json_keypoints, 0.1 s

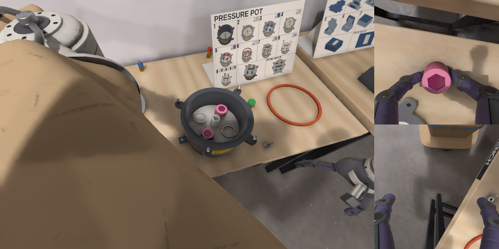R 398 -93 128, 0 0 -100, 0 100 0, 126, tips 0 -74 146, 0 74 147. L -110 740 21, 0 0 -100, 14 99 0, 40, tips 0 28 146, 0 -28 147. Base. Head 55 60. Camera 56 58 587, 29 41 -87, 82 -57 0
{"right": {"points": [398.3, -93.0, 247.9, 398.1, -166.3, 128.0, 398.1, -20.2, 127.8], "thumb": [0.0, -74.4, 146.1], "index": [0.0, 73.6, 146.7]}, "left": {"points": [-109.8, 740.0, 141.4, -105.5, 769.5, 21.5, -113.8, 710.6, 21.4], "thumb": [0.0, 28.1, 146.1], "index": [0.0, -28.0, 146.5]}, "base": [0.0, 0.0, 0.000], "head": [0.959, 1.046]}

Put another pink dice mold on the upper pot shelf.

{"right": {"points": [398.0, -93.0, 248.0, 397.9, -166.2, 128.1, 397.9, -20.1, 128.0]}, "left": {"points": [-109.8, 739.9, 141.4, -106.7, 760.3, 21.4, -112.5, 719.6, 21.4], "thumb": [0.0, 13.4, 141.9], "index": [0.0, -7.0, 140.6]}, "base": [0.0, 0.1, 0.000]}
